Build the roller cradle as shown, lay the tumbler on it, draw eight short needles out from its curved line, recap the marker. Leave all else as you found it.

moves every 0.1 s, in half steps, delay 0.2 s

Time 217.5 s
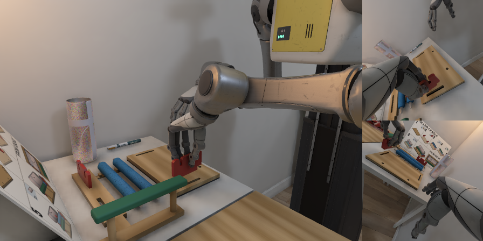C516 R509568474492599494418490443104t509490633i525612635m507613635r489613631e609548522 L506568389500600500564500423001t517461633i525443636m505443635r489444631e573504300

L501504502500502500500t504459478
Lt504459478
L502498500t504459478
Lt503459478
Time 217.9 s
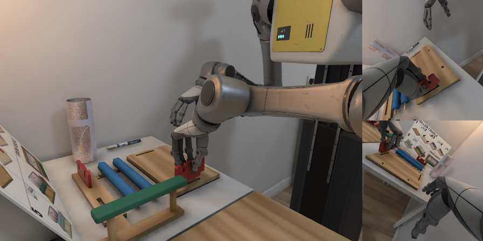C516 R509568474492599494418490443104t509490633i525612635m507613635r489613631e609548522 L507572390500600500562500422001t517461633i525443636m506443635r489444631e574505301

Lt503459478
L504502501502502500500t503459478
L504504501t503459478
L504504501502502500500t503459478
L504504501503502503500t503459478
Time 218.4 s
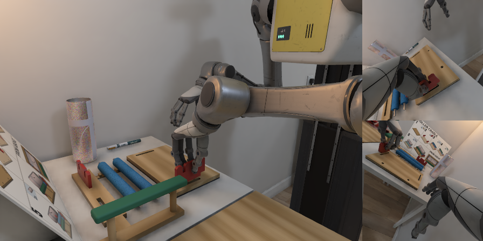C516 R509568474492599494418490443104t509490633i525612635m507613635r489613631e609548522 L508573390500600501561501421001t517461633i525443636m506443635r489444631e574505301

L504504501503504503500t503459478
L502504500t503459478
Lt503459478
Lt503459478r500508496
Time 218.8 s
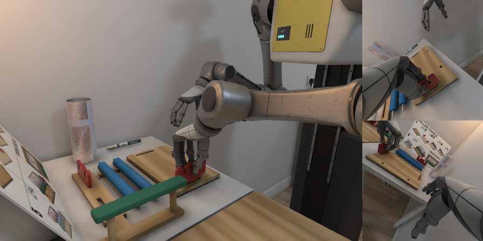C516 R509568474492599494418490443104t509490633i525612635m507613635r489613631e609548522 L508574390499600503560503420001t517461633i525443636m506443635r489444631e575506300

Lt503459478i494526485
Lt503459478
Lt503459478
L502500500t503459478
L501502502t503459478
L503504503t503459478
Lt503459478
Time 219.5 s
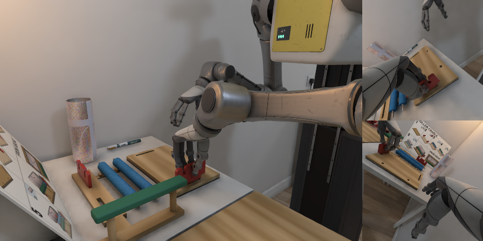C516 R509568474492599494418490443104t509490633i525612635m507613635r489613631e609548522 L508574390499600503560503420001t517461633i525443635m506443635r489444631e575506300

L502502500t503459478
L502502500t503459478
L502504500t503459478
L502506500t503459478
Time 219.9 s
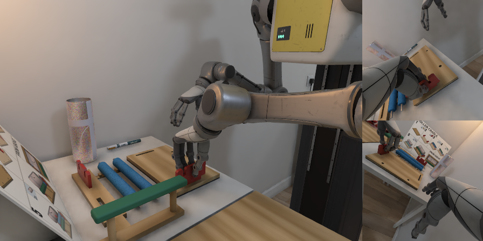C516 R509568474492599494418490443104t509490633i525612635m507613635r489613631e609548522 L508575390499600503560503420001t517461633i525443635m506443635r489445631e575506301

Lt503459478m500508496
L502498500t503459478
Lt503459478
Lt503459478
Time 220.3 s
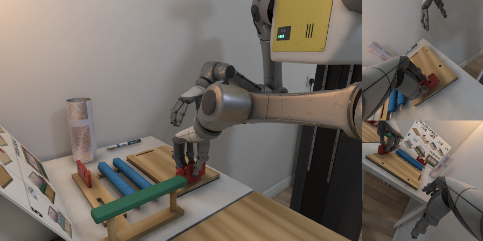C516 R509568474492599494418490443104t509490633i525612635m507613635r489613631e609548522 L508575390498600503559503420001t517461633i525443635m506444634r489445631e575506301

Lt503459478
Lt503459478
Lt502459478
L502500500t502459478
L502502500t502459478
L502504500t502459478
Lt502459478
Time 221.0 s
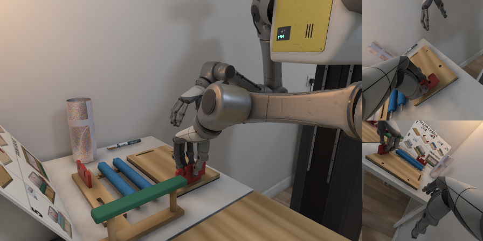C516 R509568474492599494418490443104t509490633i525612635m507613635r489613631e609548522 L508575390499600503560503420001t517461633i525443635m506443635r489445631e575506301

Lt502460478
Lt502459478
Lt502459478
L502502500t502460478
L502500500t502460478i494527485
L504498501t502459478
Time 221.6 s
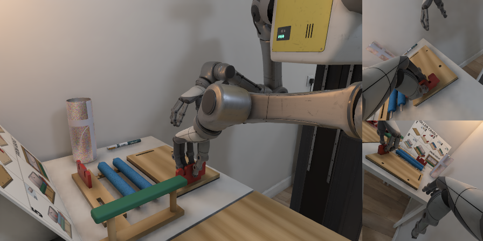C516 R509568474492599494418490443104t509490633i525612635m507613635r489613631e609548522 L508575390498600503560503420001t517461633i525443635m506443635r489445631e575506301

L504498499t502459478
L502498499t502459478
L500498500t502459478
L498498501t502459478
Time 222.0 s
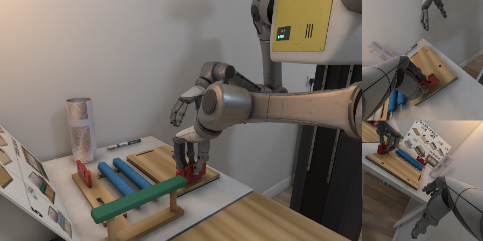C516 R509568474492599494418490443104t509490633i525612635m507613635r489613631e609548522 L508575390499600503560503420001t517461633i525443635m506443635r489445631e576506300

L500502502t502459478
L500504500t502459478
L502506500t502459478
Lt502460478
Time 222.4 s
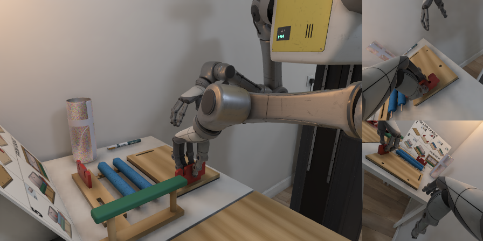C516 R509568474492599494418490443104t509490633i525612635m507613635r489613631e609548522 L508575390499600503560503420001t517461633i525443635m506443635r489445631e575506301

L502504499t502460478
L500502500t502460478
Lt502460478
L503500503t502460478
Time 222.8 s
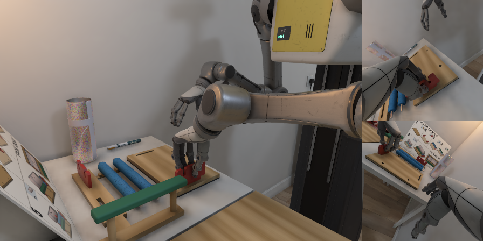C516 R509568474492599494418490443104t509490633i525612635m507613635r489613631e609548522 L508575390498600503559503420001t517461633i525443635m506443635r489445631e575506301

L503498505t502460478
L503500505t502460478
L503498503t502460478
L506496501t502460478
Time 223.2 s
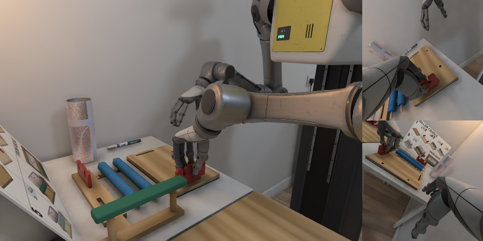C516 R509568474492599494418490443104t509490633i525612635m507613635r489613631e609548522 L508575390499600503560503420001t517461633i525443635m506443635r489445631e575507301

L505500503t502460478
L503504503t502460478
L503504503t502460478
L503506503t502460478
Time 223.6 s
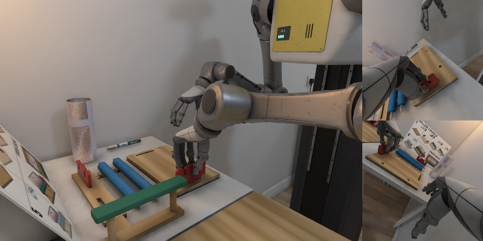C516 R509568474492599494418490443104t509490633i525612635m507613635r489613631e609548522 L508575391498600503560503420001t517461633i525443635m506443635r489445631e575507301

L504506501t502460478
L502506500t501460478
Lt501460478
Lt501460478
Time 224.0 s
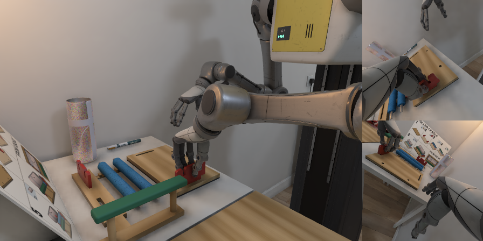C516 R509568474492599494418490443104t509490633i525612635m507613635r489613631e609548522 L508575390498600503559503420001t517461633i525443635m506443635r489444631e575507301

L504504501500500498500t501460478
L502506499t501460478
L502508500500502498500t501460478
L502508500t501460478
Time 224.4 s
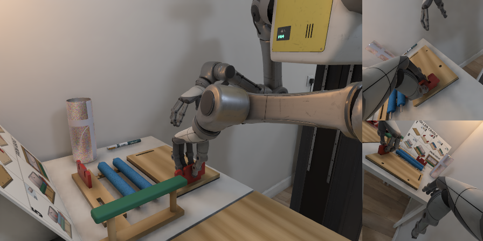C516 R509568474492599494418490443104t509490633i525612635m507613635r489613631e609548522 L508575390499600503559503419001t517461633i525443635m506443635r489444631e575506301

L502510500501502496500t501460478
L502512500t501460479
L504512501501500496500t501460479
L504514499501500494500t501460478
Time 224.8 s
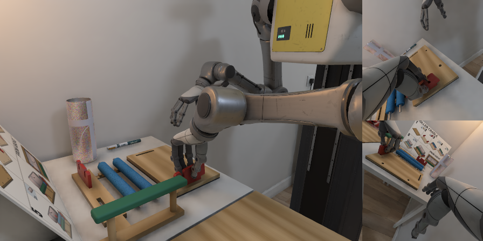C516 R509568474492599494418490443104t509490633i525612635m507613635r489613631e609548522 L507576390501600504558503419001t517461633i525443635m506443635r489444631e573505301

L502516499501500494500t501460478
L502518499501500494500t501460478
L500510498t501460479m500507497
L500514498500502498500t501460479r500507497
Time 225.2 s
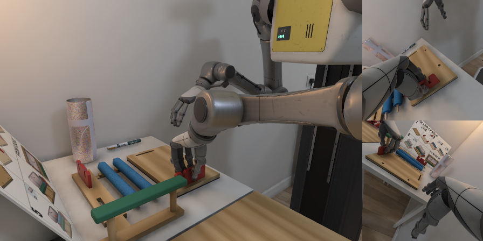C516 R509568474492599494418490443104t509490633i525612635m507613635r489613631e609548522 L507577390505600506558502419001t517461633i525444635m506444634r489445631e572504301

L502516499500502500500t501460479
L502518499498502501500t506458477i495525487m499511494r500504498
L502518499498500501500t506458477
L504518499496500501500t506458477
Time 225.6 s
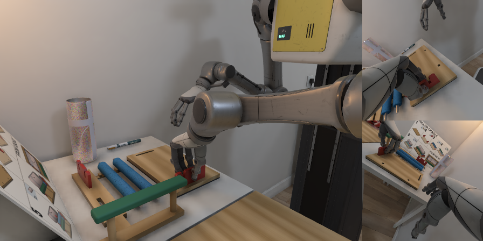C516 R510568474492599494418490443104t509490633i525612635m507613635r489613631e609548522 L507578390505600506557502418001t517461633i525443635m507444634r489445630e571503301

L504520499496500501500t506458477
L502520499496500501500t506458477
L503518497t506458477
L500500500502500499500t506458477
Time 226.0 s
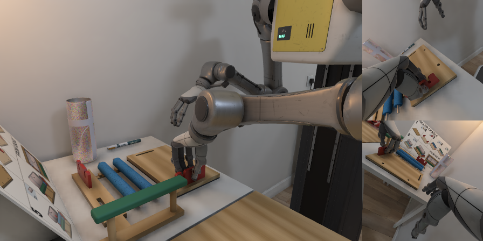C516 R509568474492599494418490443104t509490633i525612635m507613635r489613631e608548521 L508578390503600503556501417001t517461633i524443635m507444634r489445630e572504301

L500500500502500499500t506458477
Lt506458477
Lt506458477
Lt506458477
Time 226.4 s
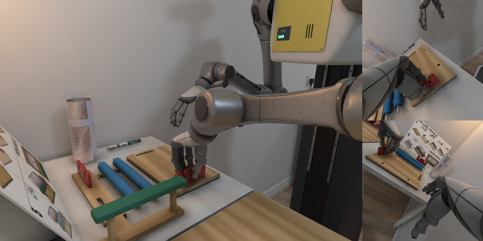C516 R509568474492599494418490443104t509490633i525612635m507613635r489613631e608549521 L508577390503600504556502417001t517461633i524443636m507444634r489445630e572504301

L500500502t506458477
L500498500t506458477
L500496500t506458477
L500496502t506459477
Lt506459477
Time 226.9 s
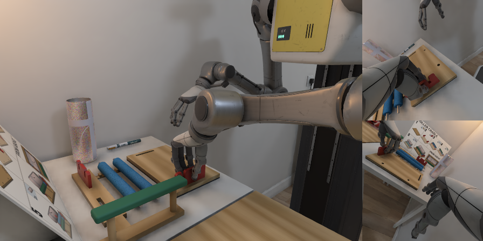C516 R509568474492599494418490443104t509490633i525612635m507613635r489613631e609548522 L508577390503600504556502417001t517461633i524443636m507444634r489445630e572504301

L502496500t506459477
Lt506459477
Lt506459478i495526486
Lt506459478
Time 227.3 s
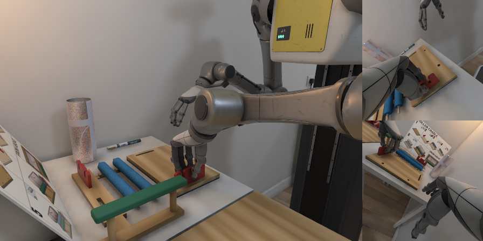C516 R509568474492599494418490443104t509490633i525612635m507613635r489613631e609548522 L507577390503600504556501417001t517461633i524443636m507444634r489444631e572504301

Lt506459478
Lt506459477
Lt506459477
Lt506459477
